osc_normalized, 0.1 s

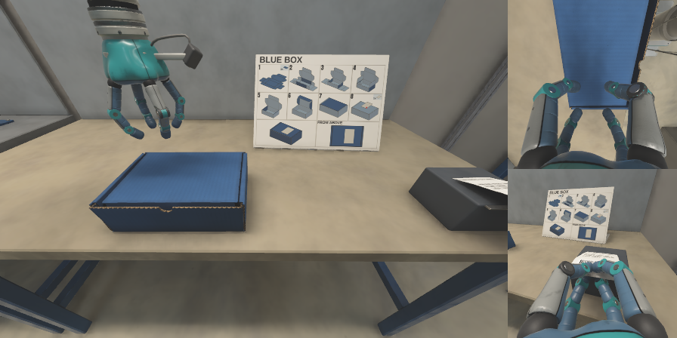R 325 -432 902, 97 25 -6, 13 -70 -70, 0, tips 0 -6 121, 7 0 121, 0 5 124, -6 0 122. L 458 175 969, 1 0 -100, -70 -71 0, 50, tips 0 32 123, 31 0 123, 0 -32 123, -32 0 123. Base. Head 0 36. Camera 164 0 1088, 81 0 -59, 0 -100 0

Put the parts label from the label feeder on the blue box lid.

[0.046, 0.052, 0.038, 0.000, 0.000, 0.000, 1.00, 0.000, 0.000, 0.000, 0.000, 0.000, 0.000, 0.000, 0.000, 0.000, 0.000, 0.000, 0.000, 0.000, 0.000, 0.000, 0.000, 0.000, 0.000, 0.20, 0.000, 0.000, 0.000, 0.000, 0.000, 0.000, 0.000, 0.000, 0.000, 0.000, 0.000, 0.000, 0.000, 0.000, 0.000, 0.000, 0.000]
